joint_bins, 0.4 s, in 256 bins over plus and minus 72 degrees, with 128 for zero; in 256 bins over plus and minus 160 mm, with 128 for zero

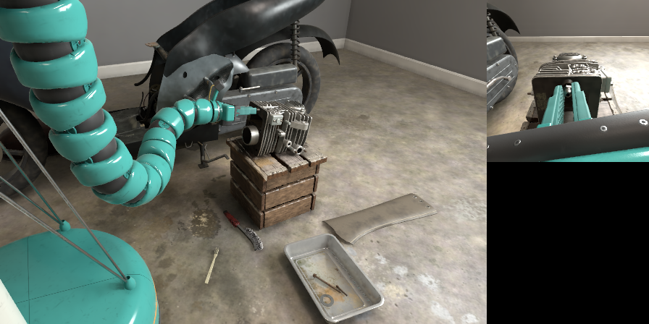R joints -16 2 7 26 -52 -22 -130, 695 -296 434, 75 -63 -19, -60 -77 20, 13. Torso joints 230. Camera -267 -632 884, 79 30 -54, 35 -94 0

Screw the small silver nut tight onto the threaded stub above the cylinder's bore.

131 128 125 128 123 129 143 19 128
